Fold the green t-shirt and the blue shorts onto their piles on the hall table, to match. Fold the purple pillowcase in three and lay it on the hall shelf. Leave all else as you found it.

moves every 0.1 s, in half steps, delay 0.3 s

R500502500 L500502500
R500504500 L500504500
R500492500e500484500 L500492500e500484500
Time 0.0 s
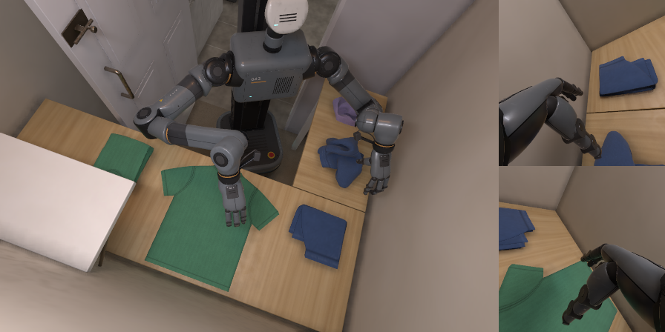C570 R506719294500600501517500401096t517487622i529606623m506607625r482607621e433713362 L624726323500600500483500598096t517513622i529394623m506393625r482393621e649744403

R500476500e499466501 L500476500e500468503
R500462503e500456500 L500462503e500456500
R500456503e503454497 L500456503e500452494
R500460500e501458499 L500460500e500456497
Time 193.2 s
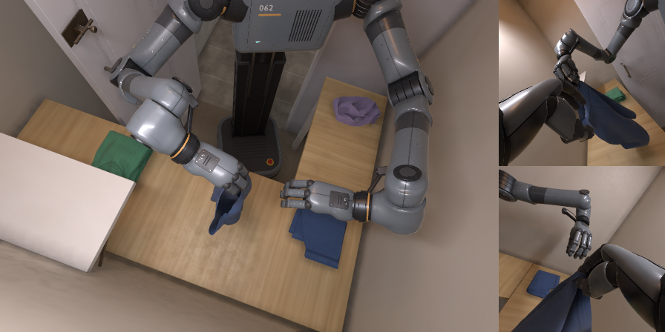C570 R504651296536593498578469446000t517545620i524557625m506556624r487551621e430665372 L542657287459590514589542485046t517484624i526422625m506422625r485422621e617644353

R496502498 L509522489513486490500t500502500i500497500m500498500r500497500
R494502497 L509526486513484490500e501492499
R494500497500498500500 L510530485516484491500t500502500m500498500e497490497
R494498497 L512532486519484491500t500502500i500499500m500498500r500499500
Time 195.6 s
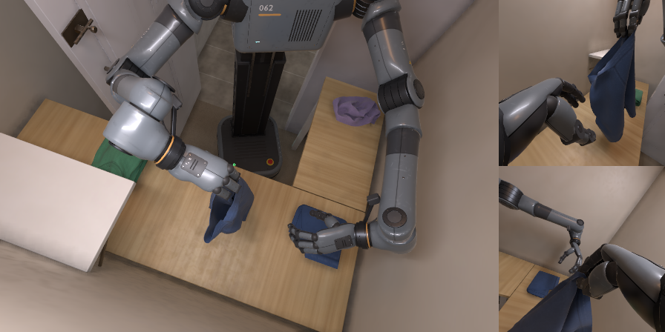C570 R499643293536593500581469450000t517545620i524556625m506556624r487551621e431660367 L551680274457576548581509558059t516491624i527415625m506415625r484415621e609643351

hold
hold
hold
hold
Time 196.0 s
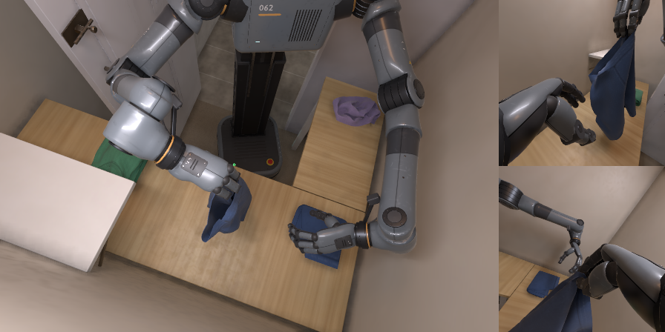C570 R499643293536593500581469450000t517545620i524556625m506556624r487551621e431660367 L551680274457576548581509558059t516491624i527415625m506415625r484415621e609643351

hold
hold
hold
hold
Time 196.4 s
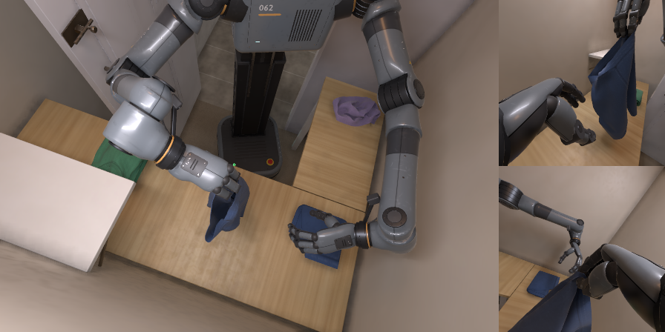C570 R499643293536593500581469450000t517545620i524556625m506556624r487551621e431660367 L551680274457576548581510558059t516491624i527415625m506415625r484415621e609643351

hold
hold
hold
hold
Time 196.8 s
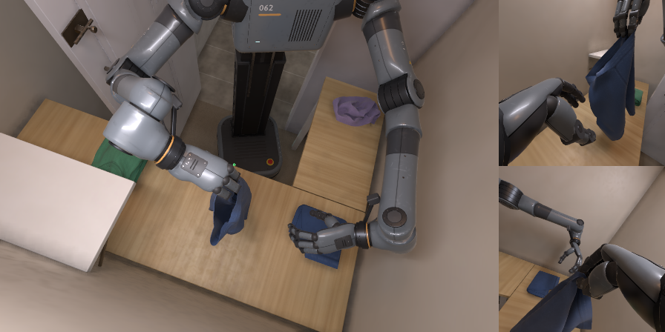C570 R499643293536593500581469450000t517545620i524556625m506556624r487551621e431660367 L551680274457576548581510558059t516491624i527415625m506415625r484415621e609643351

hold
hold
hold
hold
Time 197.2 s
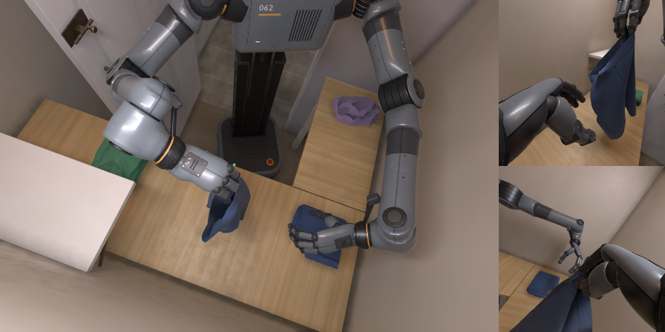C570 R499643293536593500581469450000t517545620i524556625m506556624r487551621e431660367 L551680274457576548581510558059t516491624i527415625m506415625r484415621e609643351

hold
hold
hold
hold
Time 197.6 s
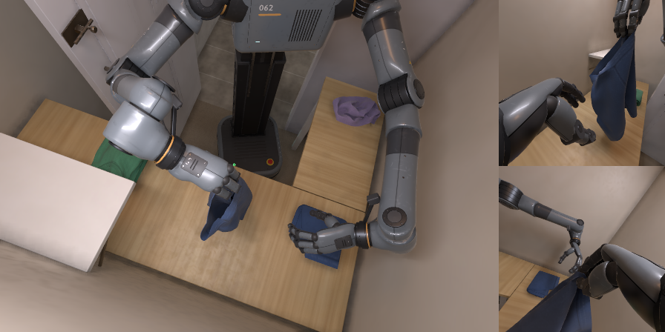C570 R499643293536593500581469450000t517545620i524556625m506556624r487551621e431660367 L551680274457576548581510558059t516491624i527415625m506415625r484415621e609643351

hold
hold
hold
hold
